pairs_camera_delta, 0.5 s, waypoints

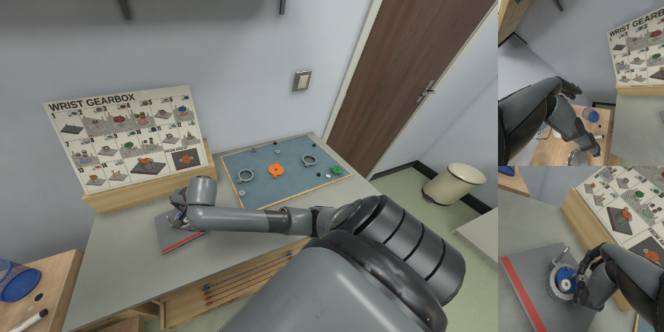R -224 159 617, -4 68 74, -82 -45 36, 4, tips 17 31 107, 25 58 109, 6 45 64, -14 43 57. L -438 35 205, 0 71 71, 88 33 -34, 96, tips 17 13 122, 29 -106 123, 6 -107 125, -18 -107 121. Base. Head -38 45. Camera 602, 0 -71 -71

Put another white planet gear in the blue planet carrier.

R: position x=-1 y=+0 z=+2 grip=-4 thumb thumb_x=+2 thumb_y=+10 thumb_z=-4 index index_x=-1 index_y=-10 index_z=-5 middle middle_x=+0 middle_y=-1 middle_z=+1 ring ring_x=+0 ring_y=+0 ring_z=+0 | L: position x=+0 y=+0 z=+0 rotation rx=+0.0 ry=+0.1 rz=+0.1 | base forward=+0 left=+0 turn_left=+0.0
